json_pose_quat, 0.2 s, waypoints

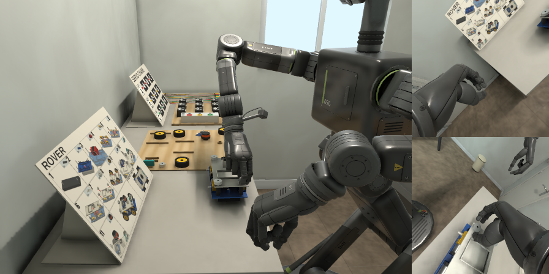R 372 31 89, 0 0 -100, 3 100 0, 31, tips 15 24 124, 23 69 125, 7 70 125, -10 40 66, -21 39 59. L 428 382 151, 0 0 -100, -91 42 0, 5, tips 15 -37 124, 24 -56 125, 6 -57 125, -10 -40 66, -22 -39 60. Base. Camera 641 809 551, -18 -91 -38, -98 20 0
{"right": {"position": [0.372, 0.031, 0.089], "rotation": [0.000, -0.013, -1.000, 0.002], "gripper": 0.031, "thumb": [0.015, 0.024, 0.124], "index": [0.023, 0.069, 0.125], "middle": [0.007, 0.070, 0.125], "ring": [-0.010, 0.040, 0.066], "little": [-0.021, 0.039, 0.059]}, "left": {"position": [0.428, 0.382, 0.151], "rotation": [0.002, 0.538, -0.843, 0.000], "gripper": 0.005, "thumb": [0.015, -0.037, 0.124], "index": [0.024, -0.056, 0.125], "middle": [0.006, -0.057, 0.125], "ring": [-0.010, -0.040, 0.066], "little": [-0.022, -0.039, 0.060]}, "base": [0.000, 0.000, 0.000]}

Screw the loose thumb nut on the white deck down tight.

{"right": {"position": [0.372, 0.031, 0.090], "rotation": [0.000, 0.148, -0.989, 0.003], "gripper": 0.030, "index": [0.024, 0.069, 0.125], "little": [-0.021, 0.039, 0.058]}, "left": {"thumb": [0.015, -0.036, 0.124], "little": [-0.021, -0.039, 0.060]}}
